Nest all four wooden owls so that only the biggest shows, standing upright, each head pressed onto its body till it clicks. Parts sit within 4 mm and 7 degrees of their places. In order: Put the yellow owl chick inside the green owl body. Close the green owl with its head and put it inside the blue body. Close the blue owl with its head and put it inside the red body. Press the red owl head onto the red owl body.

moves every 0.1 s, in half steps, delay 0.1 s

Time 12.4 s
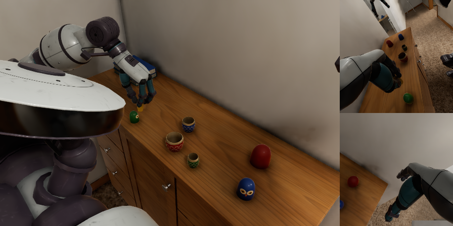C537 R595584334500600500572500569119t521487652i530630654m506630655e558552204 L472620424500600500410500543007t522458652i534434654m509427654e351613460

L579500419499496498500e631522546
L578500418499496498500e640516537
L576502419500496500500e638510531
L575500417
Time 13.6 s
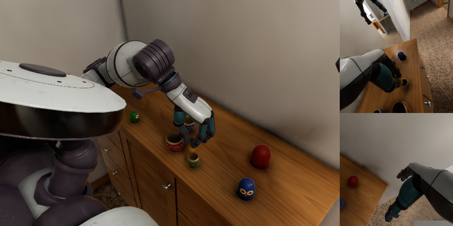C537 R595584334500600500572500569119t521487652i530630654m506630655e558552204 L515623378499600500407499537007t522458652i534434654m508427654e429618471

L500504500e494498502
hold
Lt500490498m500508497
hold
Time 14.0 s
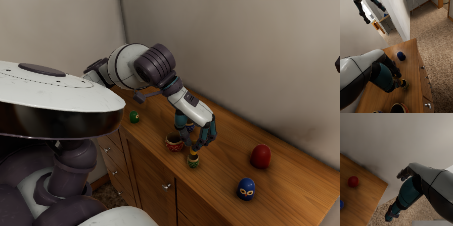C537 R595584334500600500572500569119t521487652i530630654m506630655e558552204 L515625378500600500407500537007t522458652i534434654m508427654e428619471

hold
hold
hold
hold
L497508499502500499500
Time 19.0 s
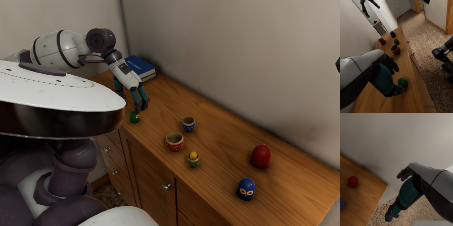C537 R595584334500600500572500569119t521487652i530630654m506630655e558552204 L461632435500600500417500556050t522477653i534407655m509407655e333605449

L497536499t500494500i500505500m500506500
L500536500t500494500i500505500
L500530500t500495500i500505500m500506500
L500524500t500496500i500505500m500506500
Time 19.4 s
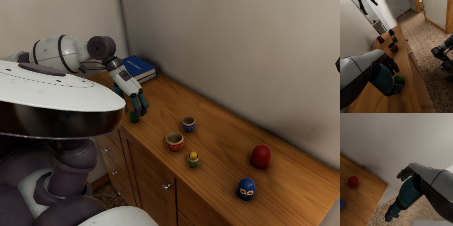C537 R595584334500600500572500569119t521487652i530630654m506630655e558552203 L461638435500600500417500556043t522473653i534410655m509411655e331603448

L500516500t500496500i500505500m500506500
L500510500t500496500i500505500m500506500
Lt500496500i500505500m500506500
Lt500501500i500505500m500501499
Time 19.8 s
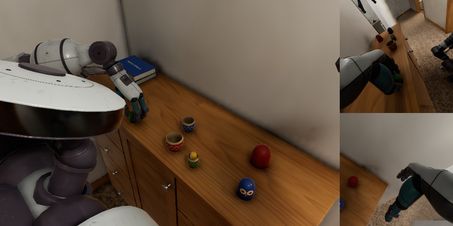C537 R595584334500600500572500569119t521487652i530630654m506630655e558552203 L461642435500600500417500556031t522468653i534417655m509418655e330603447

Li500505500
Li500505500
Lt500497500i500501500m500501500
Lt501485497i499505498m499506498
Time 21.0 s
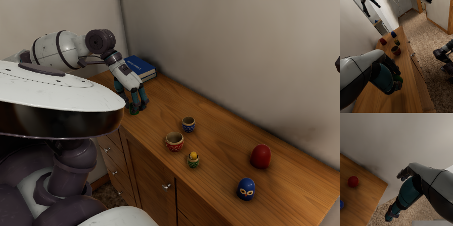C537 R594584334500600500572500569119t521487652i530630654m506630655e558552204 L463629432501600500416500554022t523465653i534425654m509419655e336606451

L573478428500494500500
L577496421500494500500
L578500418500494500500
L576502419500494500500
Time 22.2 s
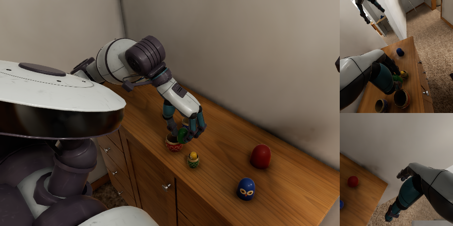C537 R595584334500600500572500569119t521487652i530630654m506630655e558552204 L509623384499600500409499542022t522464653i533425654m509419655e418619472

L523512477501498497500
L509510492
hold
hold
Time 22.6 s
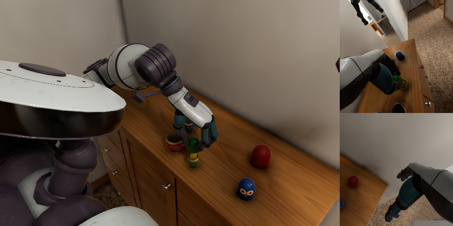C537 R595584334500600500572500569119t521487652i530630654m506630655e558552204 L515625378500600500409500541022t522464653i533425654m509419655e428619471

hold
Lt501469489i498512496e494492502
Le486476507
Le477452508
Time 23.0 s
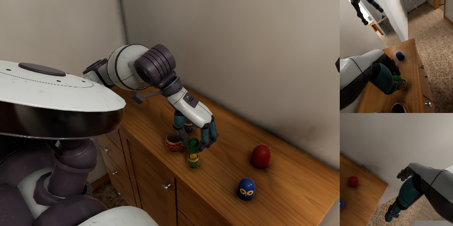C537 R595584334500600500572500569119t521487652i530630654m506630655e558552203 L515625378500600500409500541022t522464653i533425654m509419655e427619471

Le472442509
Le471440507
Le473446506
Le474448505
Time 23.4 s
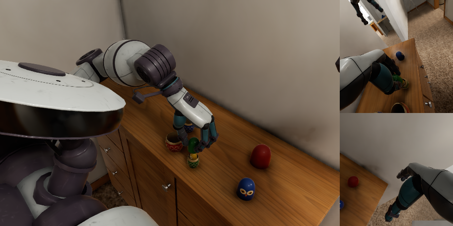C537 R595584334500600500572500569119t521487652i530630654m506630655e558552204 L515626378500600500409500541022t522464653i533426654m509419655e422608473

Le475446502
Le481458500
hold
hold
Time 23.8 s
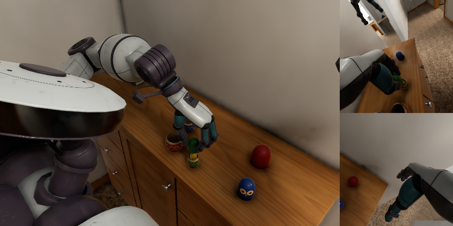C537 R595584334500600500572500569119t521487652i530630654m506630655e558552204 L515625378500600500409500541022t522464653i533426654m509419655e418597473

hold
L501506494
L501512490
L499520491
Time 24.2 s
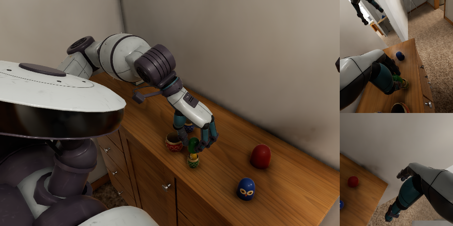C537 R595584334500600500572500569119t521487652i530630654m506630655e558552204 L515626378500600500409500541022t522464653i533426654m509419655e418597473

L499524496
L500522500
L499518503t501469489i498511496m499520491
L498516501
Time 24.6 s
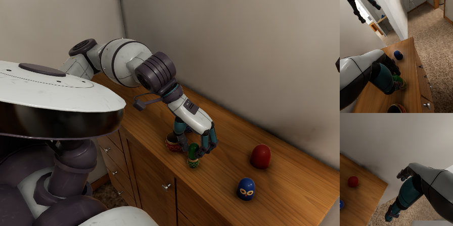C537 R595584334500600500572500569119t521487652i530630654m506630655e558552204 L515630376500600500409500541022t522464653i533426654m509419655e419600473

L500518500
L500518500
L501520502
L501524502
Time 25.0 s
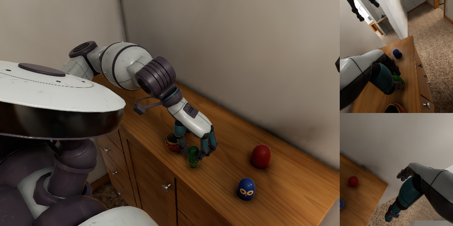C537 R595584334500600500572500569119t521487652i530630654m506630655e558552204 L515633376500600500409500541022t522465653i533426654m509419654e418602473

L501528502
L501526502t503468489i498512496m499517494
hold
hold
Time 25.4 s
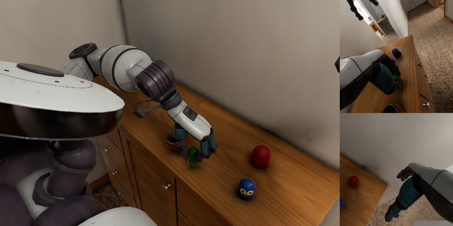C537 R594584334500600500572500569119t521487652i530630654m506630655e558552203 L515635376501600500409501541021t523465653i533428653m509419654e418604473

L502506503e498498501
L502490503e498484501
L503462505
L502432511498502501500
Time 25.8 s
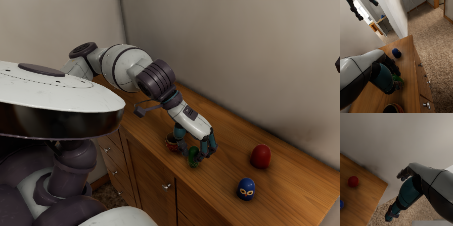C537 R595584334500600500572500569119t521487652i530630654m506630655e558552204 L515635377500600500409500541021t523464653i533427653m508418655e418602473

L499420532
L496426560500504500500
L497448586500506500500
L497474605500506500500e433508501
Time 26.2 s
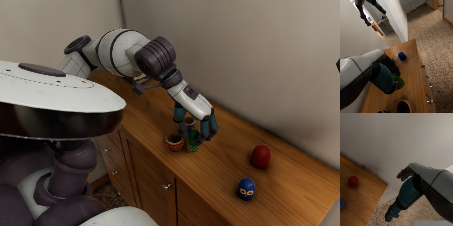C537 R595584334500600500572500569119t521487652i530630654m506630655e558552203 L515620383500600500409501542021t523464653i533427653m508418655e414597474

L497492612500504500500e432514499
L495498609501504502500m500519492e435514500
L494504600501506502500
L495508587
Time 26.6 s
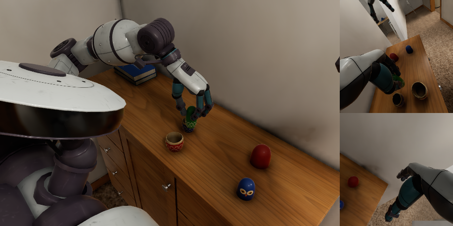C537 R595584334500600500572500569119t521487652i530630654m506630655e558553203 L514617403501600499411501545021t523464653i533427653m508418655e399599474

L497514562500502500500
L499514534
L500510512503502501500
hold
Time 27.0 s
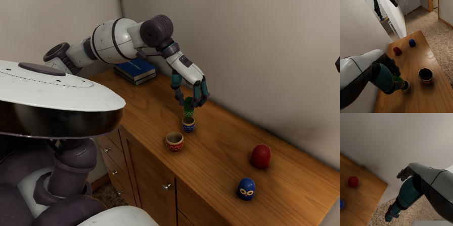C537 R595584334500600500572500569119t521487652i530630654m506630655e558552203 L513619419500600499412501548021t523464653i533427653m508418655e393603473

hold
hold
hold
hold
L499506496
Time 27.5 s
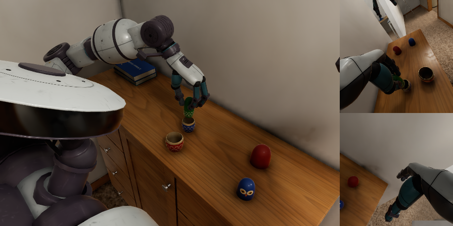C537 R595584334500600500572500569119t521487652i530630654m506630655e558552203 L513619419500600500413500549021t523464653i533427653m508418655e393603473

L498514489
L499522491
L501524497
L500530500
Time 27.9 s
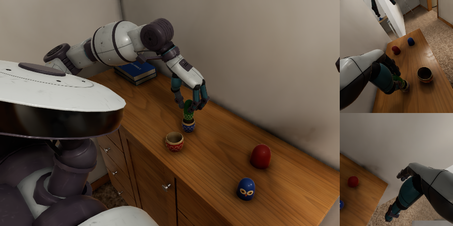C537 R595584334500600500572500569119t521487652i530630654m506630655e558552204 L513622418500600500413500549021t523464653i533427653m508418655e393604473

L498534501
L498536501e487510499
L500532500t501477493i498508497m500515494
L500526500t500492498i499503499m500505498
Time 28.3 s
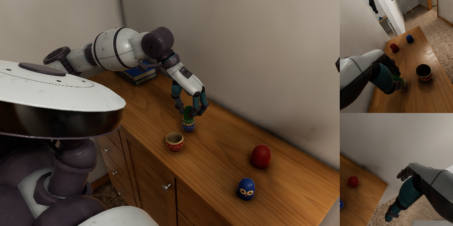C537 R595584334500600500572500569119t521487652i530630654m506630655e558552204 L513629418500600500413500549021t523464653i533427653m508418655e391607473

L500518500t500501500i500499500m500499500
L500512500
Li500499500m500499500
L500502500t500500499i500499500
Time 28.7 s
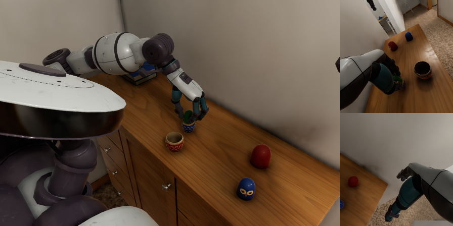C537 R595584334500600500572500569119t521487652i530630654m506630655e558552204 L513633418500600500413500549025t523466653i533426654m508416655e390608473

Lt500502500i500497500m500498500
Lt499506500i500489500m500494499
Lt499511500i500485501m500490499
Lt499508500i500487501m501493499
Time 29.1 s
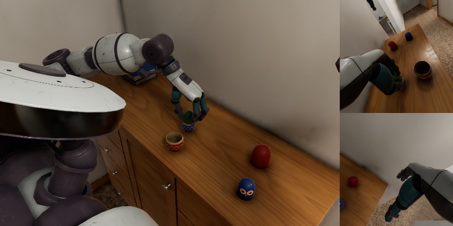C537 R595584334500600500572500569119t521487652i530630654m506630655e558552204 L513633418500600500413500549030t523468653i533422654m508413655e390608473

L500496500t499501500i500497501m501501500
L500486500t499500500i500498500m501501500
L502474496t499504500i500495500m500497500
L510462482t500508500i500491500m500492500
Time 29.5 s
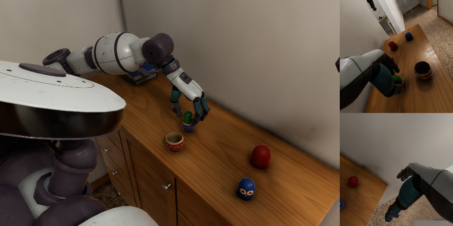C537 R595584334500600500572500569119t521487652i530630654m506630655e558552204 L513632418500600500413500549043t522474653i533412655m509409655e390608473

L521456462t500508500i500491500
L535468434i500495500e567474506
L549484410e587474505
L555494402
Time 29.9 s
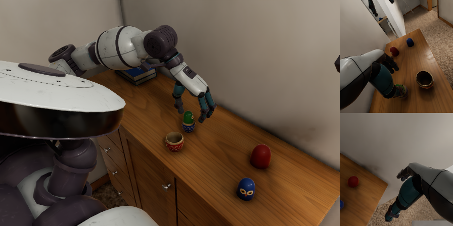C537 R594584334500600500572500569119t521487652i530630654m506630655e558552204 L516625413500600500413500549059t521481653i534403655m509402655e399604474

L555498399
L555500402
L556498403499500498500e605480486
L556498403
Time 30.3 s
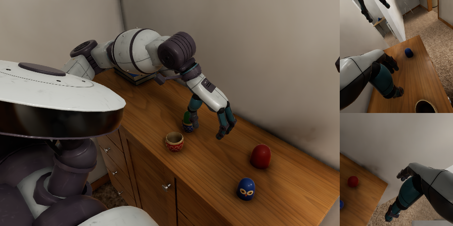C537 R595584334500600500572500569119t521487652i530630654m506630655e558552204 L529624390499600501413499549061t521483653i534402655m509401655e422601473

L554500400
L554502400
L554504404e603484463
L548508413e592484461
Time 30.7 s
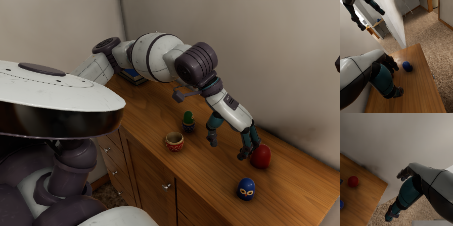C537 R595584334500600500572500569119t521487652i530630654m506630655e558552204 L540623369499600500413499548061t521483653i534402655m509401655e446596467

L540510426e575490465
L526514452
L515516476
L506512494
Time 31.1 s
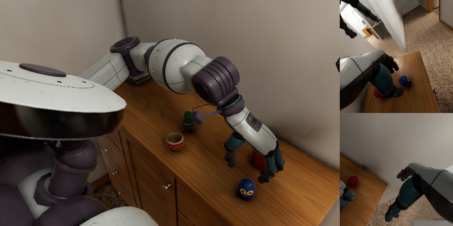C537 R595584334500600500572500569119t521487652i530630654m506630655e558552204 L549626353499600500413499549061t521483653i534402655m509401655e463594459

hold
hold
hold
L501518497
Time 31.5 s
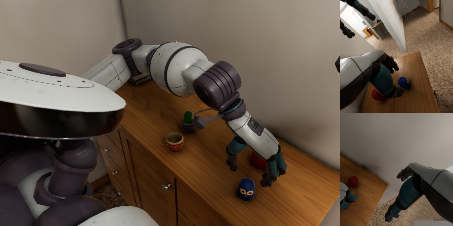C537 R595584334500600500572500569119t521487652i530630654m506630655e558552204 L549627352500600500413500548061t521483653i534402655m509401655e463595459

L502538496t500497500i500502500m500502500
L502550496t500494500i500505500m500505500
L502550499
L500544500t500495500i500505500m500505500e497522502
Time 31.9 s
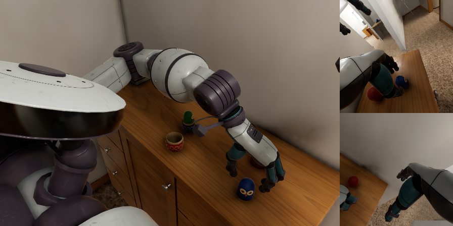C537 R595584334500600500572500569119t521487652i530630654m506630655e558552204 L550633352500600500413500549057t522480653i534403655m509403655e464599459

L500534500t500497500i500505500m500505500
L499522498t500497500i500505500m500505500
L500516500t500497500i500505500m500505500
Lt500497500i500505500m500505500
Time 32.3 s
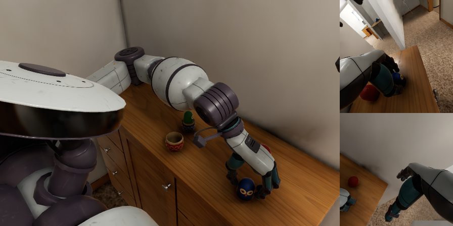C537 R595584334500600500572500569119t521487652i530630654m506630655e558552204 L550641352500600500413500548045t522476653i534410655m509409655e463603459

Lt500497500i500505500m500505500
Lt500501500i500501500m500505500
Lt500495499i500503499m500502499
Lt501481496i499508498m499507497
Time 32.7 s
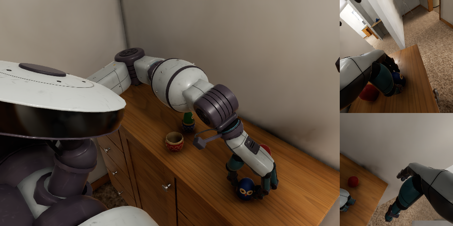C537 R595584334500600500572500569119t521487652i530630654m506630655e558552204 L550642352500600500413500548040t522475653i534414655m509414655e463604459

Lt502468492i498514496m499512495
L500498500t503466491i498516496m499515495
L499490498i498517495m499516494
L499478498t503468490i498518495
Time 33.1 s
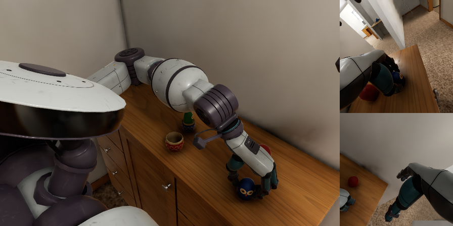C537 R595584334500600500572500569119t521487652i530630654m506630655e558552204 L550642352500600500413500548036t521471653i533415654m509415654e463604459

L500456500
L498436504
L493420514e489450502
L489414527e477446508
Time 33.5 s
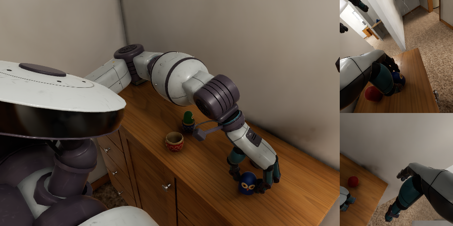C537 R595584334500600500572500569119t521487652i530630654m506630655e558552204 L549633352500600500413500549036t521471653i534415654m508415654e464599459

L480420546
L471436565
L460460581
L453482588
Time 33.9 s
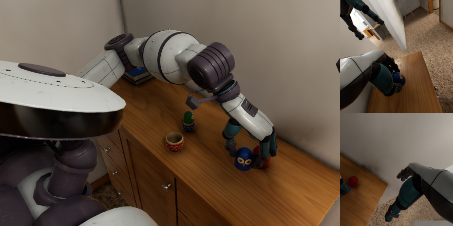C537 R595584334500600500572500569119t521487652i530630654m506630655e558552203 L545617361501600500413501548036t521471653i534415654m508415654e455591463

L448498592e402520536
L449504593e397518532
L449502593e399520526
L449500593e401518520
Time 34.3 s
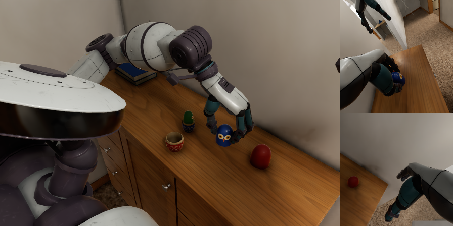C537 R595584334500600500572500569119t521487652i530630654m506630655e558553203 L535615380501600500413501549036t521471653i534415654m508415654e435595470

L447502595e400520516
L447502595e401516510
L448498592e410514505
L450496588e415512501
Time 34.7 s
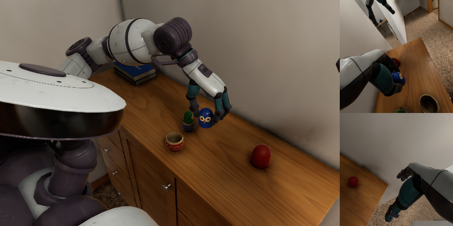C537 R595584334500600500572500569119t521487652i530630654m506630655e558553203 L524615400501600500413501549036t521471653i534415654m508415654e413599474

L456502579e427512498
L465506566e438512497
L476510544e462508496
L488512525e477506498
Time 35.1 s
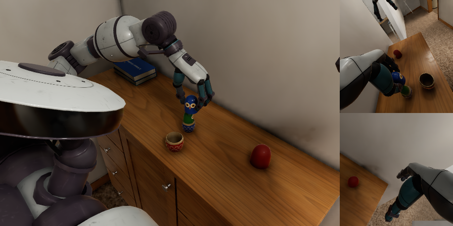C537 R595584334500600500572500569119t521487652i530630654m506630655e558553203 L515615416501600500413501549036t521471653i534415654m508415654e397602474

L495508511
L499504503
hold
hold
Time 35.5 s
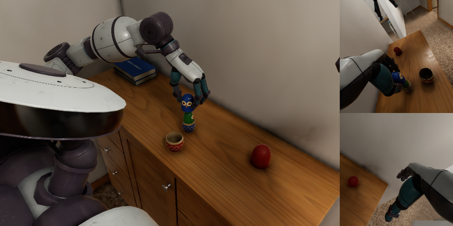C537 R595584334500600500572500569119t521487652i530630654m506630655e558552204 L513617420500600500413500549036t521471653i534415654m508415654e393603473

L502512499
L502524499
L502536499
L500542500
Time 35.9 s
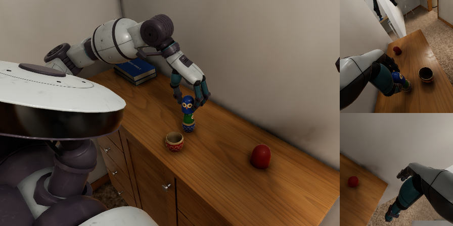C537 R595584334500600500572500569119t521487652i530630654m506630655e558552204 L513619419500600500413500549036t521471653i534415654m508415654e393604473

L500548500
L500544500
L500536500
L500526500e492504498
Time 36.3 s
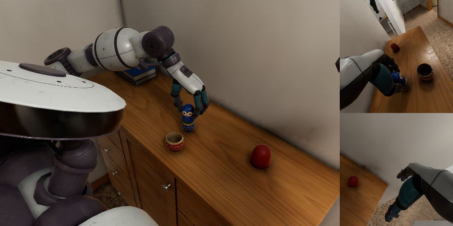C537 R595584334500600500572500569119t521487652i530630654m506630655e558552204 L513629419500600500413500548036t521471653i534415654m508415654e392608473

L500520500
L501520502
L501528502
L499530503
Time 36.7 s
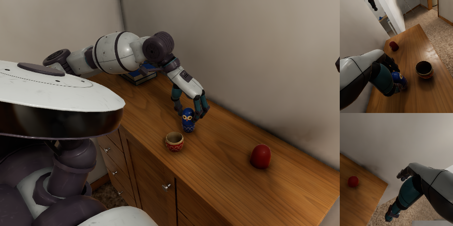C537 R594584334500600500572500569119t521487652i530630654m506630655e558552204 L514632419501600500413501548036t521471653i534415654m508415654e390609473

L498526501
hold
L499526503
hold
L499524503
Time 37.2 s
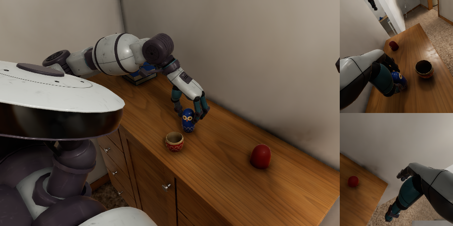C537 R594584334500600500572500569119t521487652i530630654m506630655e558552203 L514633419501600500413501548036t521472653i534416654m508415653e390610473

L499514503
L500500500
L499472498499502503500
L497442495
L491418482500506500500e517462503
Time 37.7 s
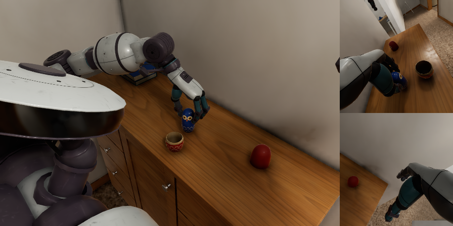C537 R595584334500600500572500569119t521487652i530630654m506630655e558552204 L513631419500600500413500549036t521472653i534415654m508415654e391609473

L480418465500508500500e516462502
L468436444500510500500e506468501
L457462428500510500500e502476499
L457486423498510501500e497484499
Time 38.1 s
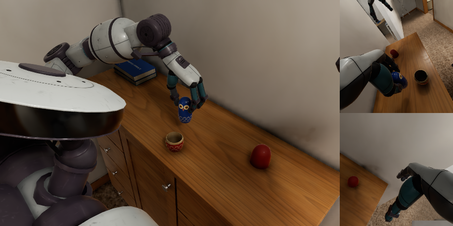C537 R595584334500600500572500569119t521487652i530630654m506630655e558552204 L509616413501600500415501553036t521472653i534415654m508415654e393602473

L461500430498510501500
L474510453
L485514474498504501500
hold
